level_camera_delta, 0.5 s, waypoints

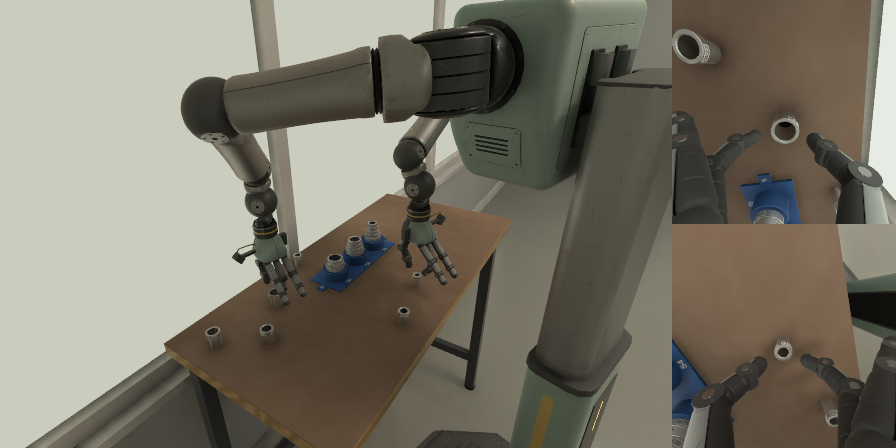R 194 579 896, 2 100 -1, 63 -2 -78, 38, tips 0 -29 145, 23 103 129, 0 27 146, -23 103 129. L -191 580 840, 1 100 -2, -64 2 77, 51, tips 0 35 145, 23 -100 131, 0 -34 146, -23 -103 129. Base. Camera 645, -2 44 90, 100 5 0

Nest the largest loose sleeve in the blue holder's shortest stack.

R502501502t500500500i500500500m500500500r500501500 L502500502500500500501t500500500i500497497m500500500r500500500 B500500500
